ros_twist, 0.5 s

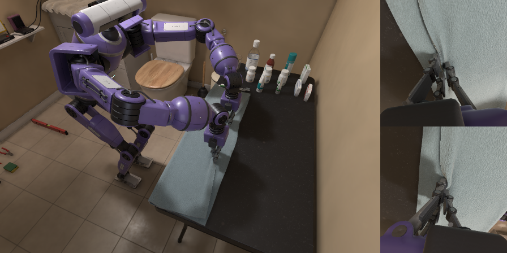R 694 -140 25, 6 -1 -100, -100 0 -6, 2. L 694 100 26, 5 0 -100, -100 0 -5, 8. Camera 811 -735 833, -26 64 -72, 93 38 0

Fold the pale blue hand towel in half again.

right_twist: {linear: {x: 0.007, y: 0.000, z: 0.028}, angular: {x: 0.00, y: 0.00, z: 0.00}}
right_gripper: {position: 0.005}
left_twist: {linear: {x: 0.006, y: 0.001, z: 0.028}, angular: {x: 0.00, y: 0.00, z: 0.00}}
left_gripper: {position: 0.002}
